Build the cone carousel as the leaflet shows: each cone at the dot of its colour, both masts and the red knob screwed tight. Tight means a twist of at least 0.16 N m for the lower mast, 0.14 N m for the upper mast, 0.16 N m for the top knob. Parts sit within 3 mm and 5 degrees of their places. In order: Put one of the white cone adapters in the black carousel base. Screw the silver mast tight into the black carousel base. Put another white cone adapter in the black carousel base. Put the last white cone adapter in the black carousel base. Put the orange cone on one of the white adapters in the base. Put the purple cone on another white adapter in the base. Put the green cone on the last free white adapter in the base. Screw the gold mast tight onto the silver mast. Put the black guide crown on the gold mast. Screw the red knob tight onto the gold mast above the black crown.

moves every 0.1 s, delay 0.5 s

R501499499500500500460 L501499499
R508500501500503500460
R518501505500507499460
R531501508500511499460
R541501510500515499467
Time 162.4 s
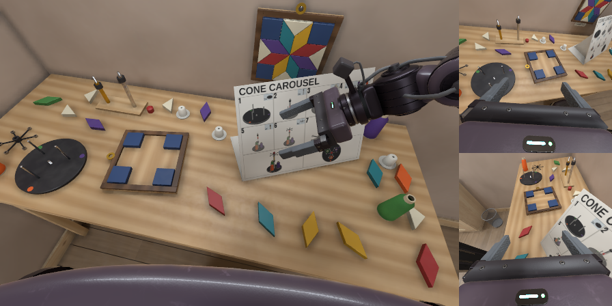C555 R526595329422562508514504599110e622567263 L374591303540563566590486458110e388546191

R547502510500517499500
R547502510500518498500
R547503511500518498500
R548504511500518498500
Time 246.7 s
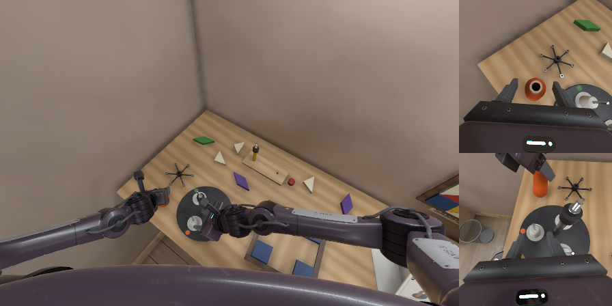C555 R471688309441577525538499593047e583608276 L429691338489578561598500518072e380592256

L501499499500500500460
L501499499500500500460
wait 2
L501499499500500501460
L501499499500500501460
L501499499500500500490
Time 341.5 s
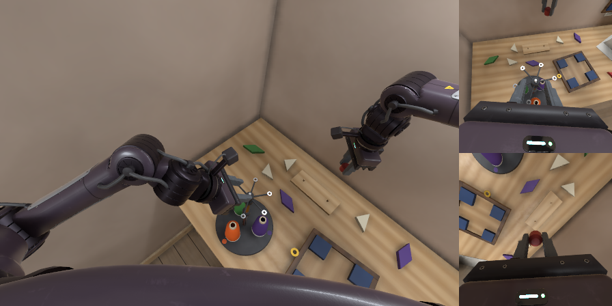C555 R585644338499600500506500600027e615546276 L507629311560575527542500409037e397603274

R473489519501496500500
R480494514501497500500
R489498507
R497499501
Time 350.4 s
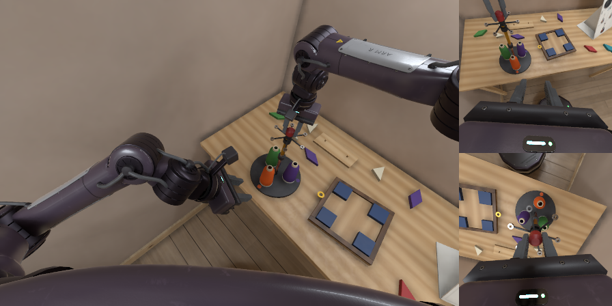C555 R547639367500600499411501546027e580549305 L507629311560575527542500409037e397603275

hold
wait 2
R500497497500489500500
R500497497500468501500
R500499498500454501500
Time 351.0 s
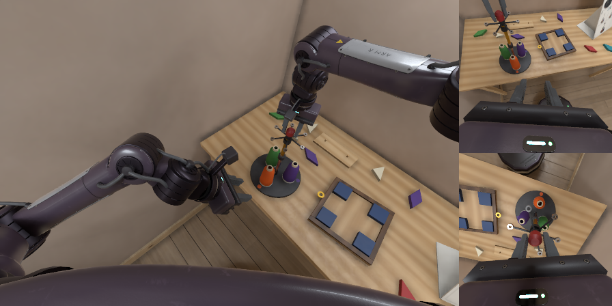C555 R547640367500600499411501546038e580549305 L507629311560575527542500409037e397603275

R501500499501450500500e492488502
R500500499501449500500
R500499498500450500500
R500499497500450500500
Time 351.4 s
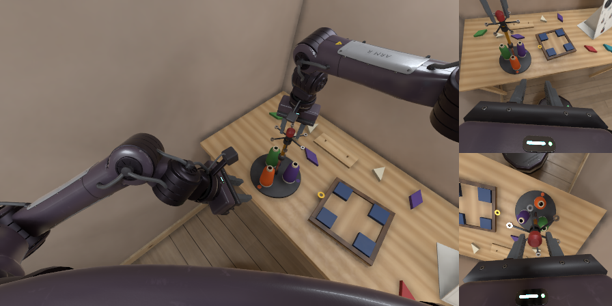C555 R547640366500600499406501534042e580549304 L507629310560575527542500409037e397603274

R500499498501449500500
R500499498500449500500
R500499499500450500500e494499502
R500499499500450500500
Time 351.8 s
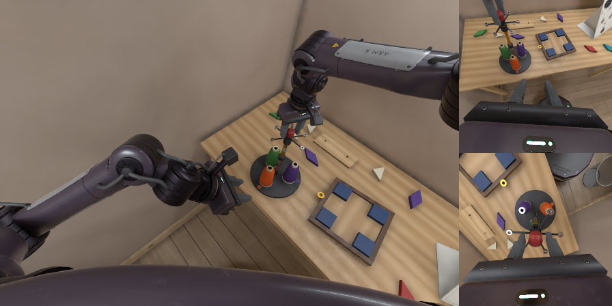C555 R547641367500600499409500459042e579544304 L507629310560575527542500409037e397603274

R501500498500450500500e497501501
R500499498500449500500e498503501
R500499498500449500500
R501499499500449500500e497502501
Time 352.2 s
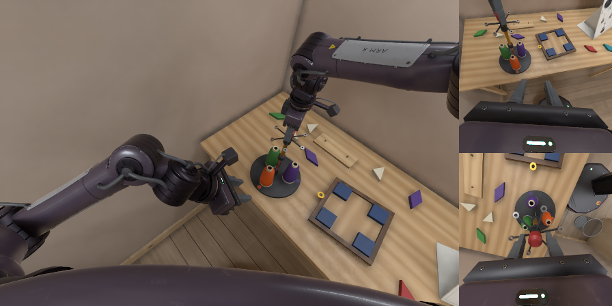C555 R546640367500600500463500407042e577540304 L507629310560575527542500409037e397603274

R500499499501450501500e499504501
R500500498500450501500e498503501
R501499499500449500500e498503501
R501500499501449500500
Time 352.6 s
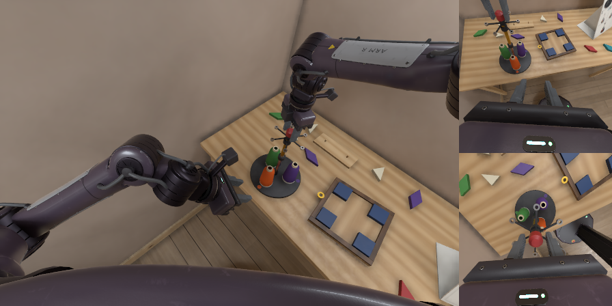C555 R546641367500600500538500408042e577540304 L507629310560575527542500409037e397603274

R500500498500450500500e495501502
R499499498500449500500e496504502
R500499498500449500500e499505501
R501499499500449500500
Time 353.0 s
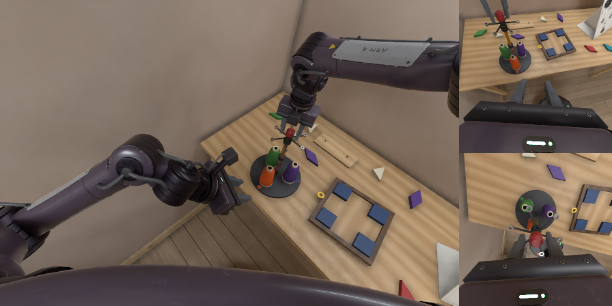C555 R546640367499600500587501452042e577540304 L507629310560575527542500409037e397603274

R501500498500450501500e497500501
R500499498500450501500e499504501
R500500498500449500500e499505501
R500499499501449500500
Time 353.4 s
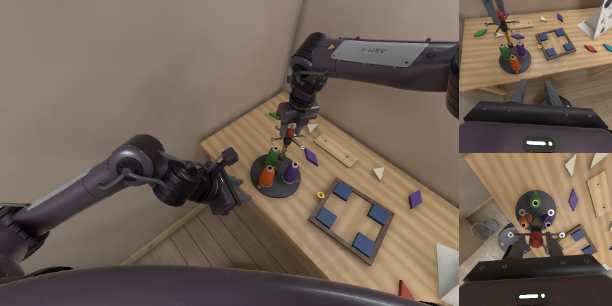C555 R546641366499600500596501527042e577540304 L507629310560575527542500409037e397603274

R501499499500449500500e494496501
R500499499500461500500
R500500498500482500500
hold
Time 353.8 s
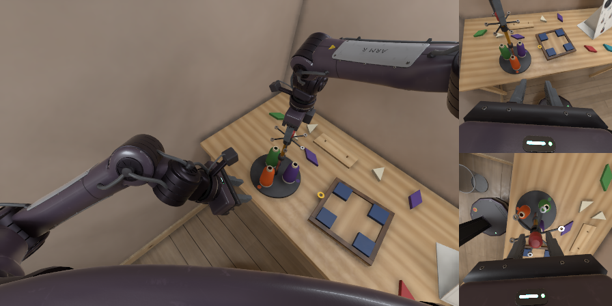C555 R546641366499600499551501586042e577540304 L507629310560575527542500409037e397603274

R501499498500500500500
R501499498500500500460
R501499499500500500460
R500499499500500500460
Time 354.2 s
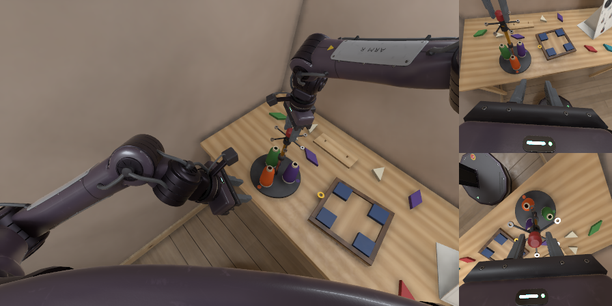C555 R546641366500600499480501598042e576538304 L507629310560575527542500409037e397603274

hold
R500500498500500500462
hold
hold
hold
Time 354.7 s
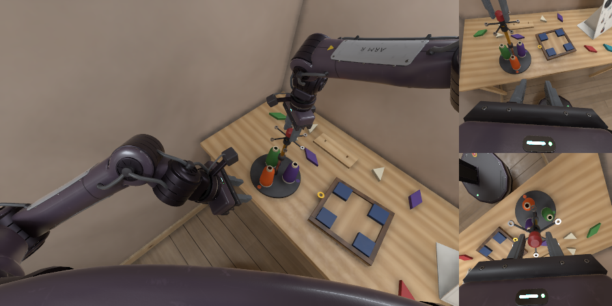C555 R547640366500600499478501598042e576538304 L507629310560575527542500409037e397603274

R500500499500512500500
R500500499500532500500
R500500499500546500500
R500500499500550500500
R500500499500551500500
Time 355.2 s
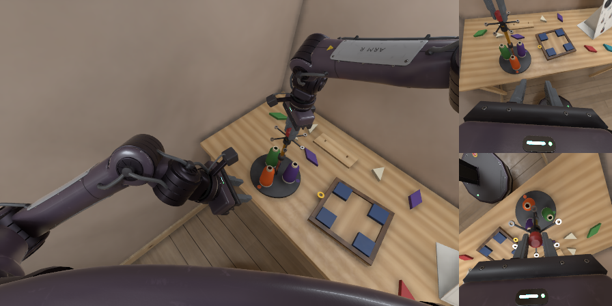C555 R546640366500600499478501598027e576538304 L507629310560575527542500409037e397603274

R500500499500551500500
R500500498500551500500
R500499498500551500500
R500499498500551500500e497504501
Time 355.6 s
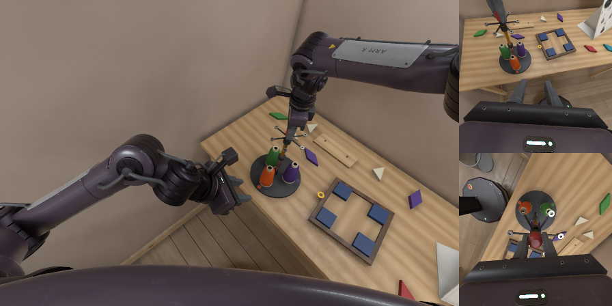C555 R546640366499600499529501596027e577541304 L507629310560575527542500409037e397603274

R500499498500550500500
R500499498500550500500e496501501
R500499498500551500500e493498502
R499499498499551500500
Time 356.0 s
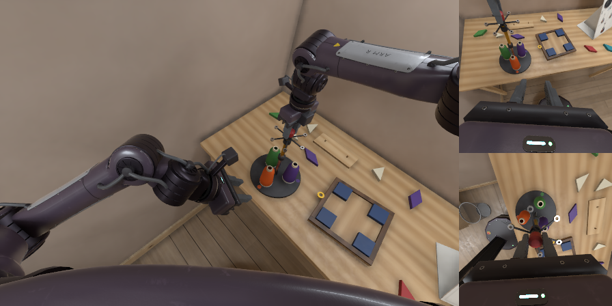C555 R546640366499600500588501548027e579547304 L507629310560575527542500409037e397603274

R499499498499551500500e496500502
R500499498500551500500
R500499498500550500500e496501501
R500499499499550500500 Le501499501
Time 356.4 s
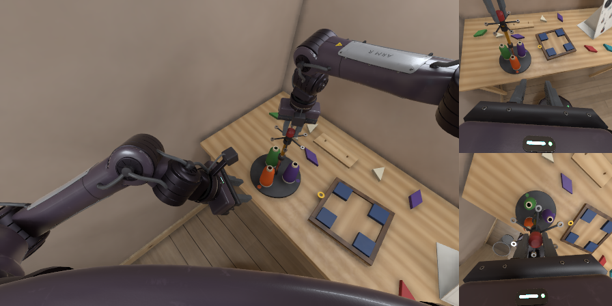C555 R546640367499600501596501473027e580547304 L507629310560575527542500409037e397603274

R499499499499551500500e493501503
R499499498500551500500e497500502
R500499498500551500500e496502502 Le501501502
R500499499500551500500e497501501
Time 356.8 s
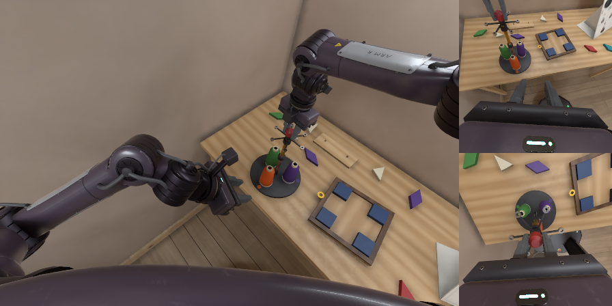C555 R546640367500600501550501413027e580548304 L507629310560575527542500409037e397603274

R500499499500550500500e497502501
R500499499500551500500e496500502 Le501498500
R500498499500551500500e495500502
R500498499500551500500e495501502
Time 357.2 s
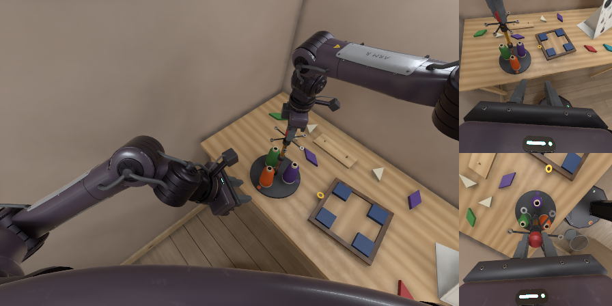C555 R546641367500600500485500401027e580548304 L507630310560575527542500409037e397603274

R500498499500551500500e498502501
R500498499500551500500e498502501
R500498499500551500500
R500498499500539501500
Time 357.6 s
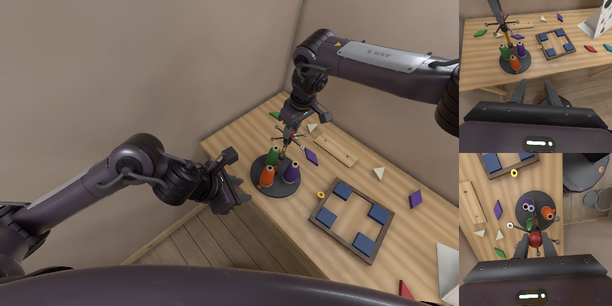C555 R547641367501600500415500447027e580548304 L507629310560575527542500409037e397603275

R500498499500518501500
hold
hold
R500498499500500501515
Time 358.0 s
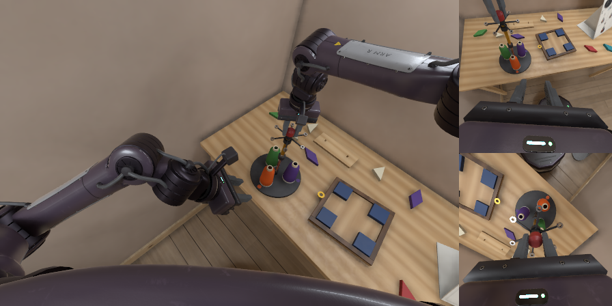C555 R547640366501600499402501522027e580547304 L507629310560575527542500409037e397603275

hold
hold
hold
hold
R500500498500500500500
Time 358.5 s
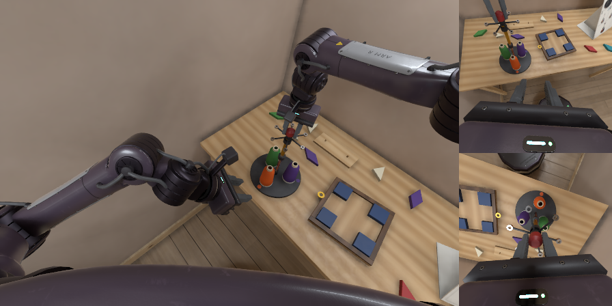C555 R547640366500600499411501546027e580550304 L507629310560575527542500409037e397603275

R500500497500496500500
R500500497500478500500
R500499498500460500500e495490502
R499499498500451500500
R500499499501449500500
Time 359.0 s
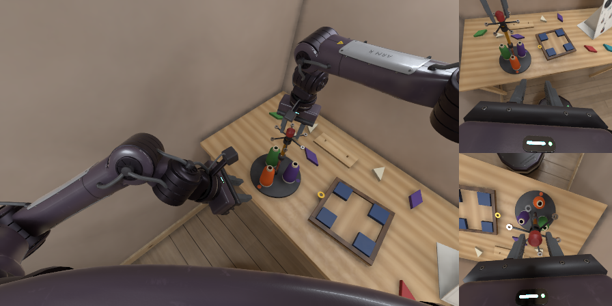C555 R547640366500600499411500546042e580549304 L507629310560575527542500409037e397603275

R500500498500449500500
R501499499500450500500e491490502
R500499499500450500500
R500498499500450500500
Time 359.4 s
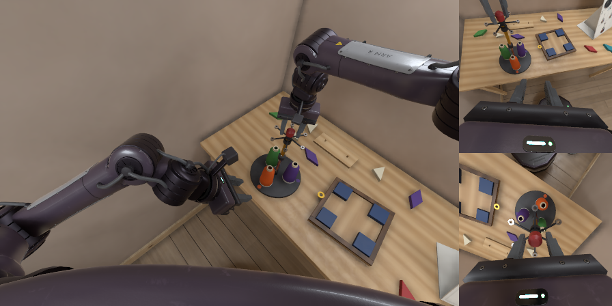C555 R547640366500600499401500516042e580548304 L507629310560575527542500409037e397603274

R501499498500449501500
R501499498500449501500e497500501
R500499499501450500500e497505502
R500500499501450500500
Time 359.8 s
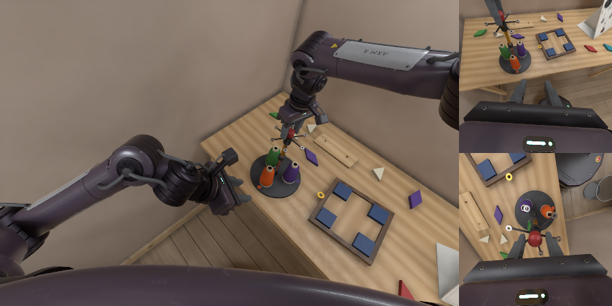C555 R547641367501600500418500443042e578543304 L507629310560575527542500409037e397603274

R501500498500449500500e497501501
R500499498500449500500e499505501
R500499498500450500500e498504501
R501499498500450500500e497501501
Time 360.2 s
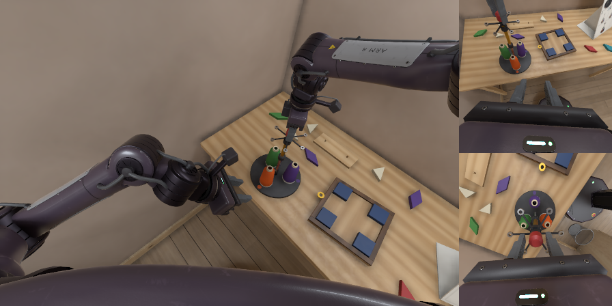C555 R547640367500600500482500402042e577540304 L507629310560575527542500409037e397603274

R500499498500449500500e497501501
R500499499501449500500e497500501
R500499499500449501500e497501501
R500499498500449501500e498502501
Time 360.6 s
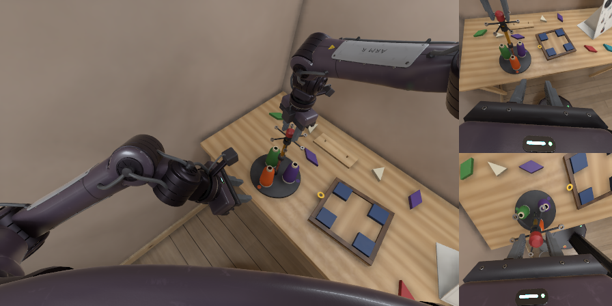C555 R546641367500600500555500417042e577540304 L507629310560575527542500409037e397603274

R500500498500450500500e498503501
R501500499501450500500e496503502
R500499499500449500500e496504502
R500499498500449500500
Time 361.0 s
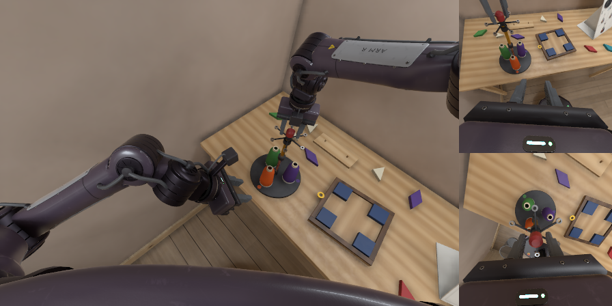C555 R546640367500600500598500479042e577540304 L507629310560575527542500409037e397603274

R500499498500449500500e497501501
R500499498500449500500e498503501
R500500498500449501500
R500499498500453501500
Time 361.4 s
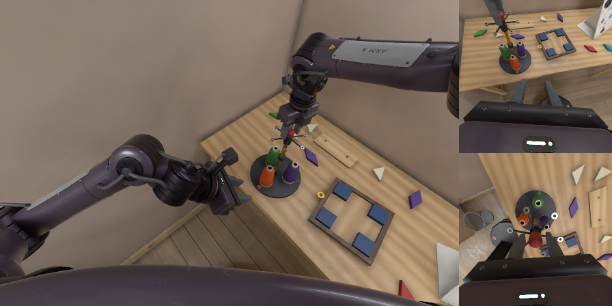C555 R546641366499600500585501553042e577540304 L507629310560575527542500409037e397603274

R500499498500471500500
hold
hold
R501499499500500500460
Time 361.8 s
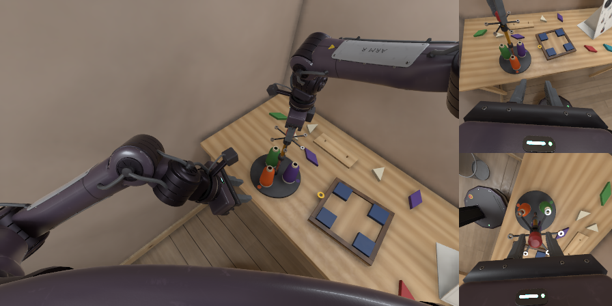C555 R546641366500600499523501597042e577540304 L507629310560575527542500409037e397603274

R501499499500500500460
R500499498500500500460
R500499498
R500499498501500500470
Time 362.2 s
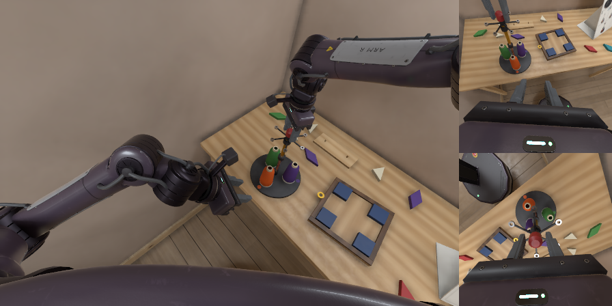C555 R546641366500600499478501598042e575538304 L507629310560575527542500409037e397603274

hold
R501499499500504500500
R500499499500522500500
R500499499500541500500
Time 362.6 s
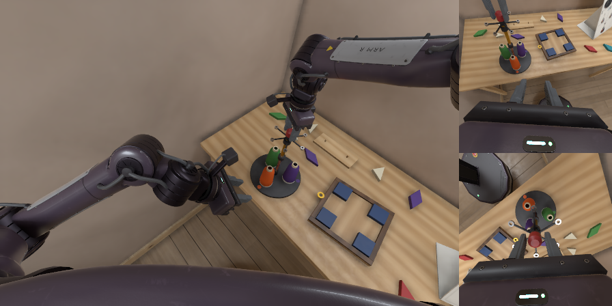C555 R546641366500600499478501598030e575537304 L507629310560575527542500409037e397603274

R501499499500549500500
R501499499500550500500
R501499499500551500500
R500499499500551499500
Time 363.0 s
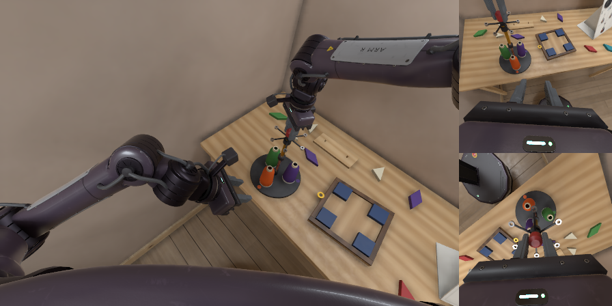C555 R546641366500600499479501598027e575538304 L507629310560575527542500409037e397603274

R500499499500550499500
R501499498500550500500
R501499498500551500500e498504501
R500499498500551499500e495499502 Le501500501
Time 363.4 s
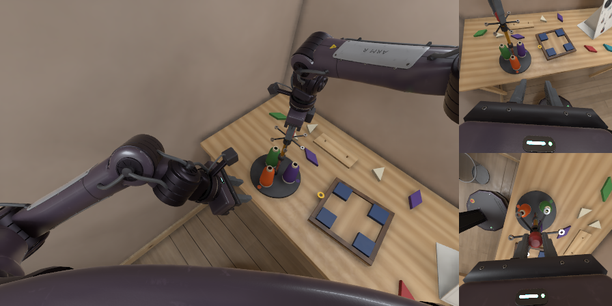C555 R546641366499600499547501588027e578543304 L507629310560575527542500409037e397603274

R500499498500551499500
R500498498499551500500e496503502
R500498498499550500500e494500502
R500499498500550499500e495499502
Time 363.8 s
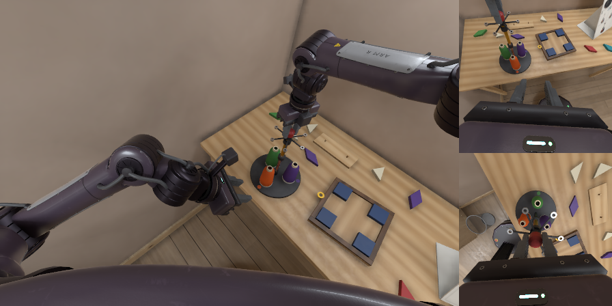C555 R546641366499600500595501531027e580548304 L507629310560575527542500409037e397603274

R500498498500551500500e496501501
R500498498499551500500e495499502
R500498498499551500500e495499502
R500498498499551500500
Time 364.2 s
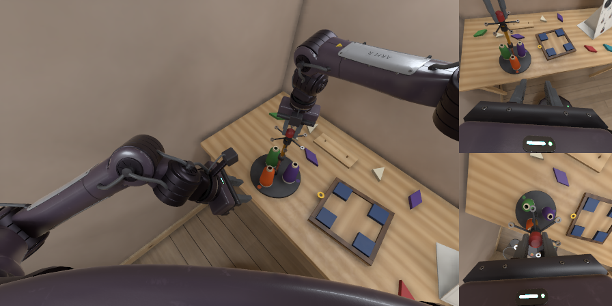C555 R546641367499600500589501455027e580549304 L507630310560575527542500409037e397603274

R500498498499550500500e495501502
R499498499499551500500
R499498499499551500500e492500503
R500498498499551500500
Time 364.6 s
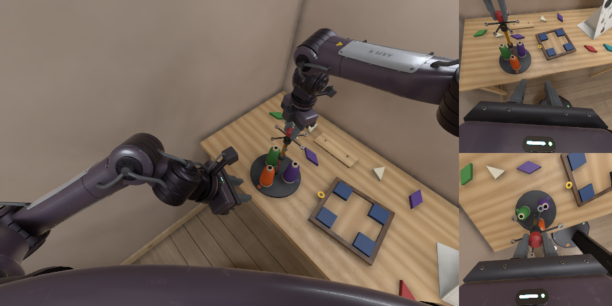C555 R546640367500600501533501406027e580547304 L507629310560575527542500409037e397603274

R500498498499551500500e495501502
R500498498500551501500e495497501
R499498499500550500500 Le501500503
R500498499500550501500e495500501
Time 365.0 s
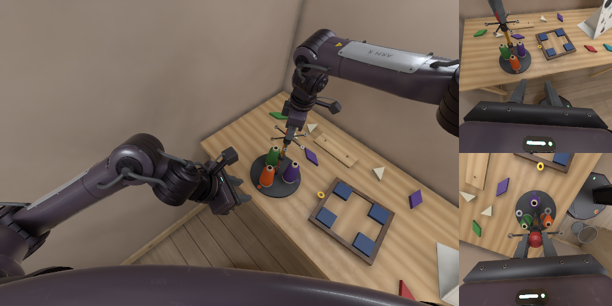C555 R547640367500600500458501409027e580548304 L507629310560575527542500409037e397603275

R500498499500551501500
R499498499500548501500
R500498499500530501500
hold
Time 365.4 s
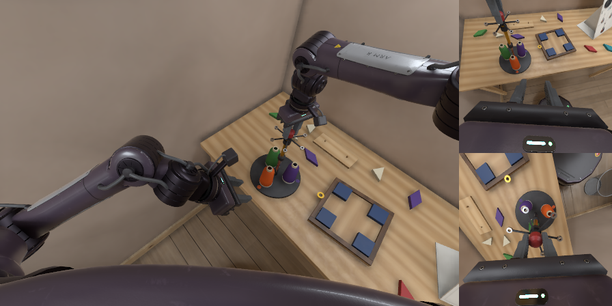C555 R547641366501600500410501456027e580548304 L507630310560575527542500409037e397603273

hold
hold
R500498499500500501515
hold
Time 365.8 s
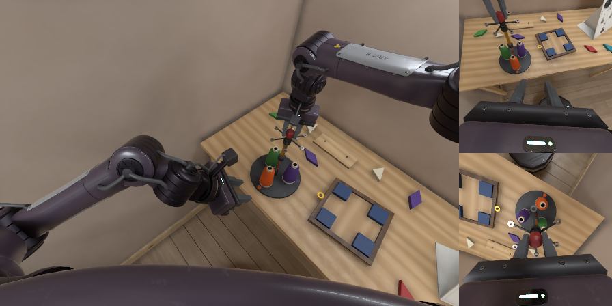C555 R547641366501600499408501538027e580550304 L507630310560575527542500409037e397603274

hold
hold
hold
hold
R500500498500488500500
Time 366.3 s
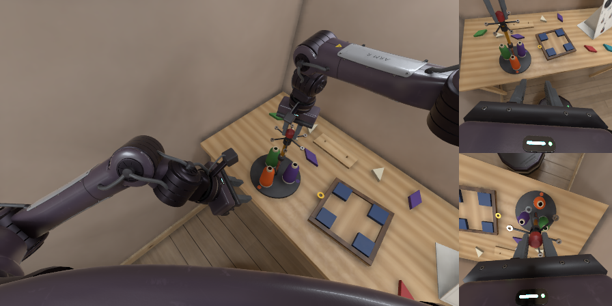C555 R547641366500600499412501547027e580551304 L507630310560575527542500409037e397603274

R500499498500467500500e494492502
R500499498501453500500
R500498498501449500500
R500499498500449500500e492490502
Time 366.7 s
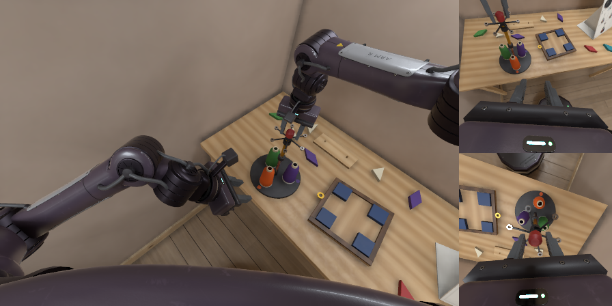C555 R547641366500600499411500547042e580551304 L507630310560575527542500409037e397603274

R500499499500449500500
R500499499500449500500
R500499498500448500500
R500500498500448500500
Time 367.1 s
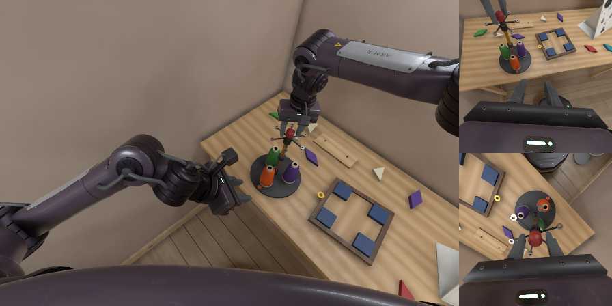C555 R547640366500600500400500496042e580547304 L507629310560575527542500409037e397603274

R500499498501449500500e496498501
R500499498501449500500e498502501
R501499498500449500500e498502501
R501499499500448500500e496503502
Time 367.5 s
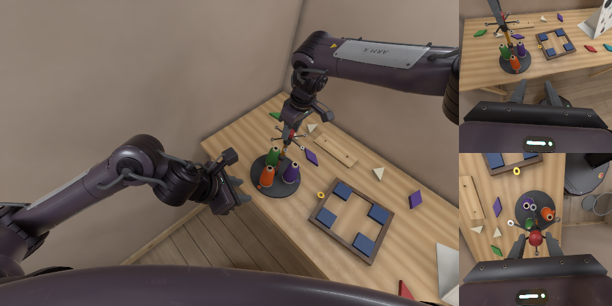C555 R547640367500600499432500427042e578542304 L507629310560575527542500409037e397603274

R501499499500448500500
R500499498500449500500e497501501
R499499498500449501500e499504501
R500500498500449501500e498503501
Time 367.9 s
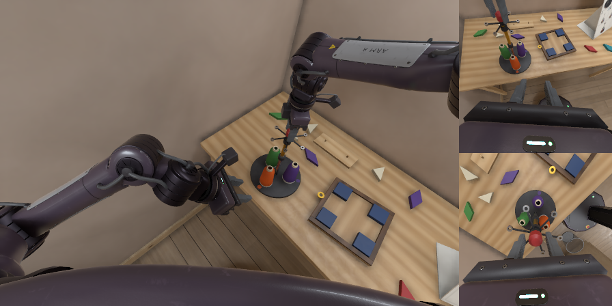C555 R546640367500600500504500400042e577540304 L507629310560575527542500409037e397603274

R501499499501448500500e495501502
R501499499501448500500e496503502
R500499498500449500500e496504502
R500500498500449500500e498503501
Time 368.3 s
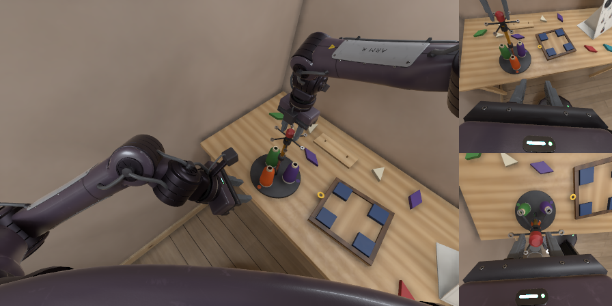C555 R546640367500600500573500432042e577540304 L507629310560575527542500409037e397603274

R500499498500449500500e497501501
R501499498500449500500e497501501
R500499498500448501500e497501501
R500499499500448501500e497501501
